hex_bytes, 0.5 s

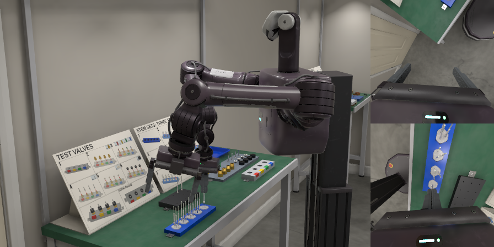R 59 628 1629, 0 100 0, -96 0 29, 1. L -50 459 1170, -24 96 12, 97 25 -2, 110. Base. Camera 1519, 0 22 97, 100 2 0

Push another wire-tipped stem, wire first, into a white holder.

8237FE838800800800FFF7FC802800800800800000800800800
